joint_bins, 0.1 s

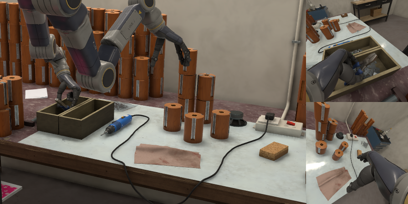R joints -38 40 3 87 -22 -95 27, 523 44 341, 0 0 -100, 100 0 0, 96, tips 15 -12 123, 21 106 124, 4 106 125, -13 107 122, -28 104 102. L joints 65 39 4 28 22 -105 -106, 264 471 75, -34 -32 -88, -68 73 0, 27, tips 15 -18 124, 15 -77 125, 6 -44 71, -9 -40 63, -21 -39 57. Torso joints 658. Camera -196 -1437 718, 39 87 -30, 92 -40 4

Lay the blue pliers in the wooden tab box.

128 128 128 128 128 128 128 255 128 128 128 128 128 128 128 128 128 128 128 128 128 128 128 128 128 128 128 128 128 128 105 128 128 128 128 127 128 128 128 128 128 128 129 128 128 128 128
